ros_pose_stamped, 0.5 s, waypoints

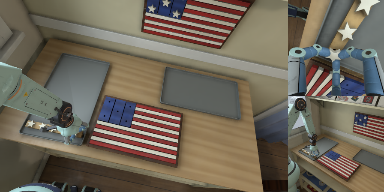R 332 -49 871, -1 0 -100, 100 -6 -1, 17, tips 0 -21 132, 10 8 132, -13 8 131. Base. Camera 160 -308 1647, 47 -3 -88, 14 -99 10
pose: {position: {x: 0.3318, y: -0.0492, z: 0.8709}, orientation: {x: -0.730, y: -0.684, z: 0.003, w: 0.003}}
gripper: {position: 0.0171}
thumb: {thumb_x: 0.0000, thumb_y: -0.0212, thumb_z: 0.1322}
index: {index_x: 0.0104, index_y: 0.0076, index_z: 0.1318}
middle: {middle_x: -0.0132, middle_y: 0.0082, middle_z: 0.1309}
base: {forward: 0.0000, left: 0.0000, turn_left: 0.000}

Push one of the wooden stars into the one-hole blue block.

pose: {position: {x: 0.3319, y: -0.0492, z: 0.8808}, orientation: {x: -0.730, y: -0.684, z: 0.003, w: 0.003}}
gripper: {position: 0.0024}
thumb: {thumb_x: 0.0000, thumb_y: -0.0179, thumb_z: 0.1304}
index: {index_x: 0.0085, index_y: 0.0033, index_z: 0.1297}
middle: {middle_x: -0.0123, middle_y: 0.0067, middle_z: 0.1301}
base: {forward: 0.0001, left: 0.0001, turn_left: 0.000}
